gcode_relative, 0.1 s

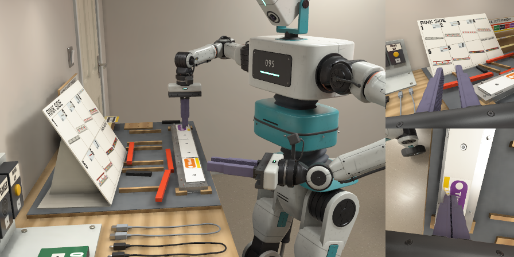R 256 -406 50, 0 0 -100, 93 -36 0, 0. L 465 213 130, 70 -72 0, -72 -70 0, 24. Base. Camera 972 1128 531, -42 -86 -28, -90 44 -1

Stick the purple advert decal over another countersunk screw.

T1 G91 G1 X-0.4 Y0.5 Z-3.8
